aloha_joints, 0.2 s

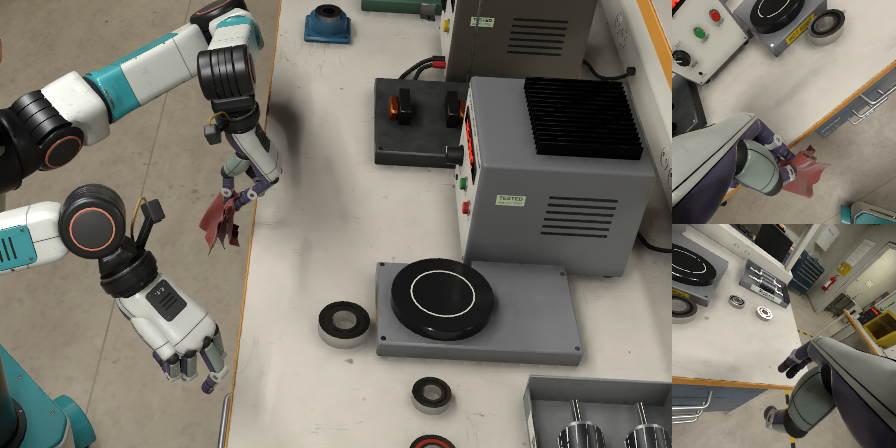R joints 139 15 -97 76 -88 72 -131, 670 49 122, 1 1 -100, 96 26 1, 50, tips 15 15 122, 24 80 123, 6 80 123, -9 31 78, -18 32 70. L joints 3 100 45 125 104 -108 85, 400 343 44, -31 -30 -90, -64 -63 43, 0, tips 16 -39 122, 24 -51 120, 5 -49 123, -8 -29 64, -17 -31 57. Torso joints 135. Camera 1336 -419 1075, -51 54 -67, 69 72 5
[0.060, 1.741, 0.779, 2.175, 1.820, -1.884, 1.481, 0.00, 0.016, -0.039, 0.122, 0.024, -0.051, 0.120, 0.005, -0.049, 0.123, -0.008, -0.029, 0.064, -0.017, -0.031, 0.057, 2.421, 0.266, -1.692, 1.334, -1.535, 1.261, -2.289, 0.53, 0.015, 0.015, 0.122, 0.024, 0.080, 0.123, 0.006, 0.080, 0.123, -0.009, 0.031, 0.078, -0.018, 0.032, 0.070, 0.135]

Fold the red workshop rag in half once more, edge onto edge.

[0.039, 1.746, 0.760, 2.118, 1.781, -1.862, 1.420, 0.00, 0.018, -0.061, 0.112, 0.021, -0.040, 0.115, 0.005, -0.038, 0.117, -0.008, -0.028, 0.063, -0.016, -0.031, 0.057, 2.421, 0.266, -1.692, 1.334, -1.535, 1.261, -2.289, 0.53, 0.015, 0.016, 0.122, 0.024, 0.079, 0.123, 0.006, 0.080, 0.123, -0.009, 0.031, 0.078, -0.018, 0.032, 0.071, 0.135]
